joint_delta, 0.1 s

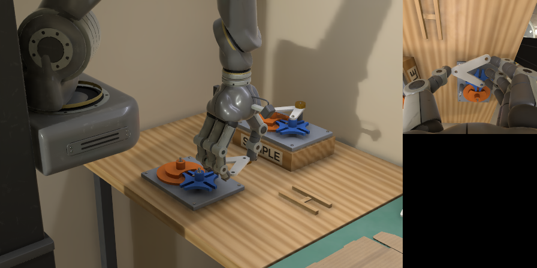R joints 40 34 37 136 -59 29 -147, 420 -33 97, -1 0 -100, -100 -2 1, 77, tips 0 -54 176, 30 51 178, 0 47 178, -30 49 178. Torso joints 832. Base. Camera -360 -906 674, 57 72 -41, 78 -62 -1

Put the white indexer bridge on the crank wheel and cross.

R454501495506495492552497t500504500i500497500m500500500r500497500 B500500500
